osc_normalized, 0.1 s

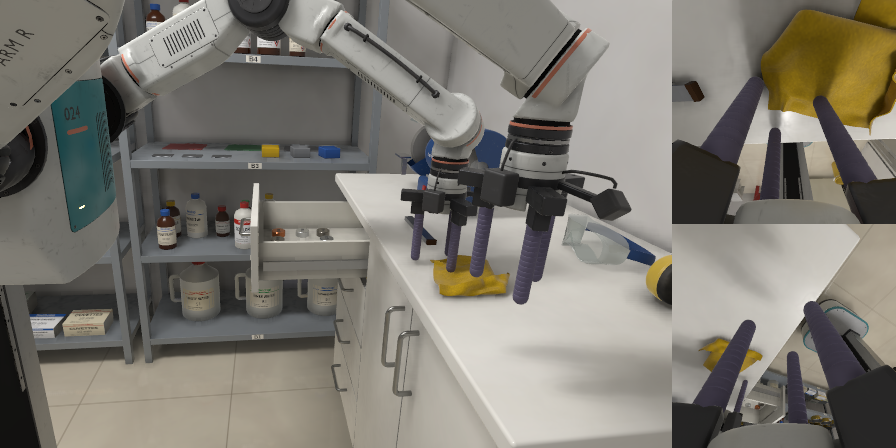R 680 -250 291, 0 0 -100, -24 -97 0, 67. L 705 22 197, 1 -1 -100, 18 -98 1, 68. Camera 385 -692 522, 16 93 -34, 99 -15 5

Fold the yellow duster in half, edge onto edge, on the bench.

[0.000, 0.000, 0.000, 0.000, 0.000, 0.000, -0.15, 0.003, -0.006, -0.011, 0.000, 0.000, 0.000, -0.18]
